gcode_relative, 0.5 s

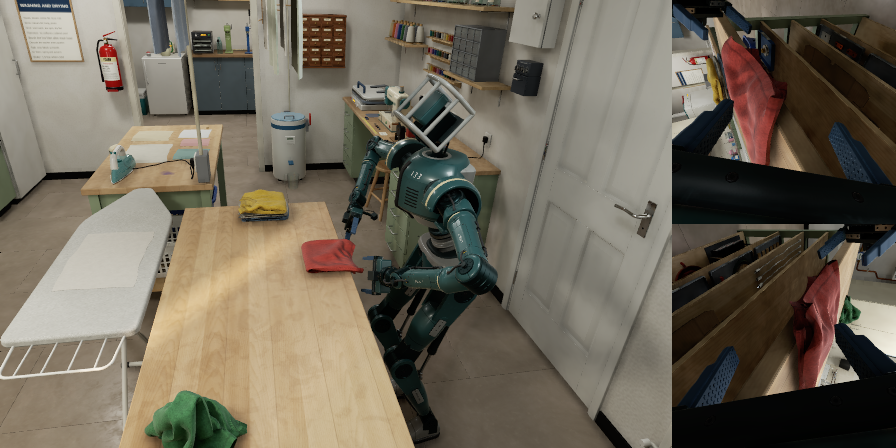R 294 -147 889, 33 83 -44, -13 50 85, 102. L 294 123 891, 34 -83 -44, 13 50 -85, 102. Base. Camera 675 1443 1790, -18 -87 -46, -98 19 2

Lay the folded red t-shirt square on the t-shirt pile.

T1 G91 G1 X0.7 Y12.1 Z-3.5 A-0.3 B-1.7 C0.8 S101.7
T2 G91 G1 X1.4 Y-12.1 Z-3.0 A0.0 B-1.9 C-1.1 S101.6
